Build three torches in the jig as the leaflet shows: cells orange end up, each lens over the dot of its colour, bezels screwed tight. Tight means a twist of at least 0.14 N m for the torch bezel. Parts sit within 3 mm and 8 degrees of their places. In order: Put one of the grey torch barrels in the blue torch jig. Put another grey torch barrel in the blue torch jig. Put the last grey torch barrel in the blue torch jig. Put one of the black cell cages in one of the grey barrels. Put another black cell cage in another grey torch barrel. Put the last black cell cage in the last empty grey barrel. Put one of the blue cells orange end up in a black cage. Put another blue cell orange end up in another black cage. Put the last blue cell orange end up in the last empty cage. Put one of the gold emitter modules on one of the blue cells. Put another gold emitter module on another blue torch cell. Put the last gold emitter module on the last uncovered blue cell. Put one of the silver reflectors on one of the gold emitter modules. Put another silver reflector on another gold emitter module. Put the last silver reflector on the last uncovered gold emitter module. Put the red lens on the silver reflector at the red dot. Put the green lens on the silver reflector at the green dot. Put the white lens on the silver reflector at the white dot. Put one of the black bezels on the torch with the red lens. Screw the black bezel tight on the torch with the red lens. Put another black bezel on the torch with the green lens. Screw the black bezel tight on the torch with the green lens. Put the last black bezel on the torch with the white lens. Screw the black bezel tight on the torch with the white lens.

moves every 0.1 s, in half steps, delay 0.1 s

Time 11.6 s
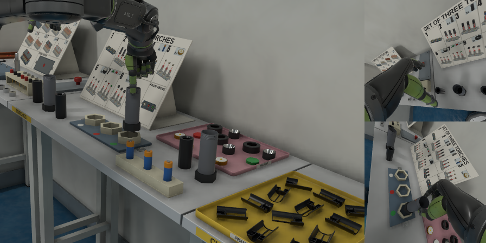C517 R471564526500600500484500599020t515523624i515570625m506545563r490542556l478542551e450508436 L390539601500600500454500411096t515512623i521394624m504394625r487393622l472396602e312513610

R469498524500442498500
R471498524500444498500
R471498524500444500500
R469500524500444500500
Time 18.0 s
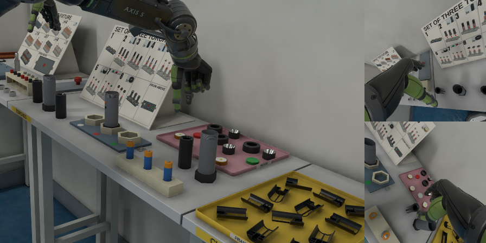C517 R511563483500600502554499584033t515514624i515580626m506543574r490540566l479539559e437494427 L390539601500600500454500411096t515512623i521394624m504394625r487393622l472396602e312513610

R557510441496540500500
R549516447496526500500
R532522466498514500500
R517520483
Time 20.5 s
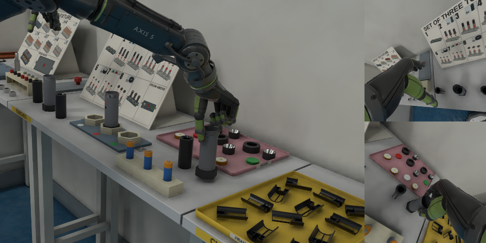C517 R521572474500600500567500574019t515522624i515569625m507543572r490540564l479539557e440497428 L390539601500600500454500411096t515512623i521394624m504394625r487393622l472396602e312513610

R489410511500462500500i503483496m500500497e502502500
R483412515500456500500m500500497r500500497e508502506
R475422521500454502500m500500497r500500497l500500498e513506509
R467440530502456502500e513508509
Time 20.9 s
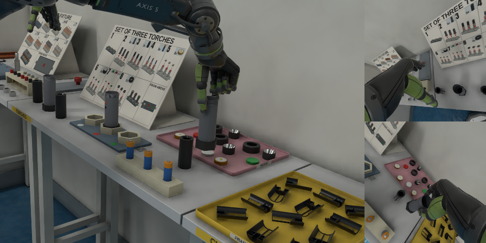C517 R517552477500600500539500592019t515522624i516569625m507543568r490540560l479540554e441497429 L390538601500600500454500411096t515512623i521394624m504394625r487393622l472396602e312513610

R460458538500458500500m500500497r500501497l500500498
R452478545500458500500
R446496549500458500500m500501497l500501498
R441512555500452500500
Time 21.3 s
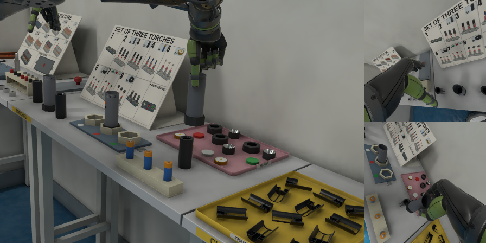C517 R508547487501600500507500600019t515522624i516569625m507544564r490541557l479541552e442499430 L390539601500600500454500411096t515512623i521394624m504394625r487393622l472396602e312513610

R435522559500446502500r500501499
R431526564500444502500
R431528564502444500500
R431528564502444500500t502516496m500501499r499501499
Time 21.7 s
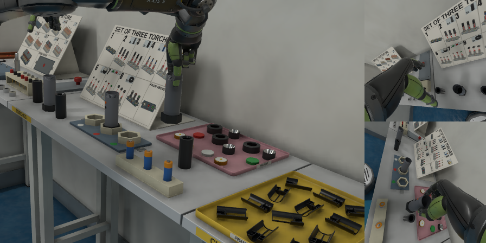C517 R495552499500600500470501596020t515522624i516569625m507544563r490542557l478541551e447504433 L390539601500600500454500411096t515512623i521394624m504394625r487393622l472396602e312513610

R431528564500444502500
R429530564500444502500
R431532562500448500500
R439536555500460500500
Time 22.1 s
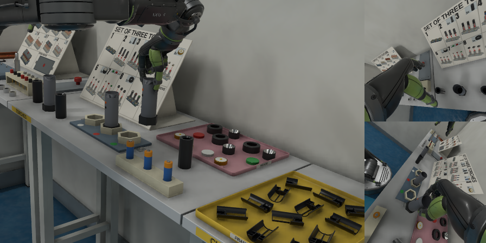C517 R481560513500600500433500574020t516522624i516569625m507545562r490542556l478541551e454511441 L390539602500600500454500411096t515512623i521394624m504394625r487393622l472396602e312513610

R448538545500474500500
R465532528502488500500
R481524513502496500500
R490514505
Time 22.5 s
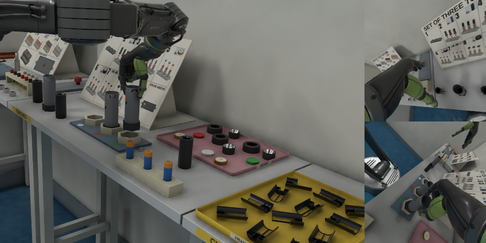C517 R472568522500600500422500562020t516522624i516569625m507545562r490542556l478541551e457515446 L390539602500600500454500411096t515512623i521394624m504394625r487393622l472396602e312513610

R496502500
hold
hold
hold
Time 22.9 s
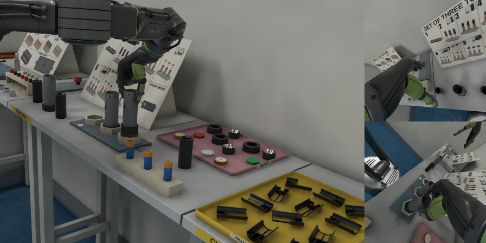C517 R471569522500600500421500562020t516522624i516569625m507545562r490542556l478541551e457515446 L390539601500600500454500411096t515512623i521394624m504394625r487393622l472396602e312513610

hold
hold
hold
R498502500500498500500t501515497i501485496r500501500
R496506498t501514497
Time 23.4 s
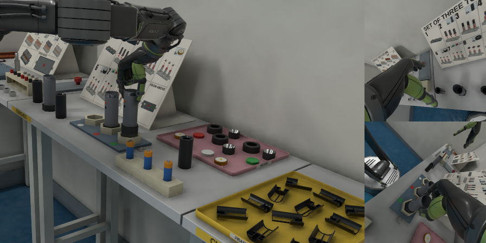C517 R471569522500600500421500561020t516522624i516569625m507545562r490542556l478541551e457515446 L390539601500600500454500411096t515512623i521394624m504394625r487393622l472396602e312513610

R496508498i501486497
R498508498t501513497
R498508500i502487497
R496508500
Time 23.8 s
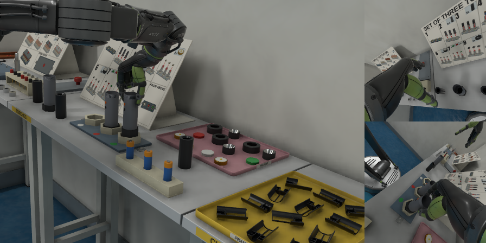C517 R471572522500600500421500561020t516522624i514570625m507545562r490543556l478541551e457515446 L390539601500600500454500411096t515512623i521394624m504394625r487393622l472396602e312513610

hold
hold
R498496498t500512498
hold
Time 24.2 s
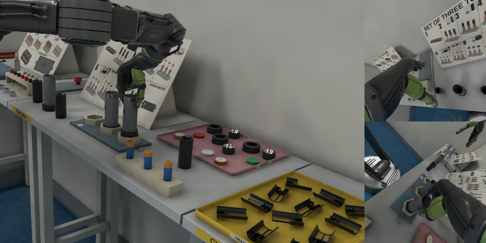C517 R471573522500600500421500561021t516522624i515569625m507545562r490543556l478541551e457515446 L390539601500600500454500411096t515512623i521394624m504394625r487393622l472396602e312513610

R498498498 L496496500
R498504498 L492486500e492478500
R496512498500500498500 L484478501e482462501
R496512496 L460482504e458458504
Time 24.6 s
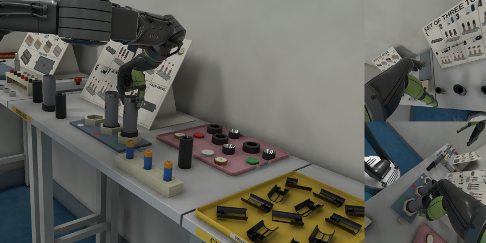C517 R471574522501600500421500561021t515522624i515569625m507545562r490543556l478541551e457515446 L389536602500600500454500411096t515512623i521394624m504394625r487393622l472396602e310509610

R496510496502500498500t500510498i501491498 L434494509e430464508
R496506498t500503500i500497500 L413510513e412488511
Rt500499500i500501500 L403522515e406512509
R498502500t500496500i500503500 L403530515
